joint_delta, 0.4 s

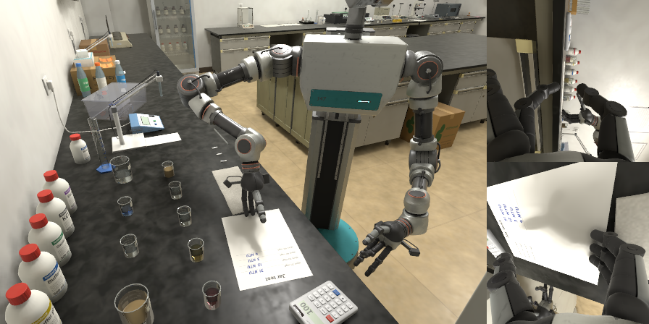R joints 67 61 -103 124 40 -53 -127, 543 -265 35, 39 19 -90, -81 -40 -43, 121, tips 0 -96 132, 23 43 146, 0 43 146, -23 43 146. L joints 2 15 -18 99 94 -29 102, 595 85 14, 67 -74 0, 0 0 100, 26, tips 0 23 144, 23 -103 129, 0 -21 146, -23 -103 129. Torso joints 696. Base. Camera 1310 -126 706, -84 -20 -51, -22 97 -1

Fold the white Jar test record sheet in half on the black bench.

R500476494509497496481501t500500500i500501500m500502500r500502500 L501490510476526487462501t500499500i500500500m500500500r500500500 B500500500
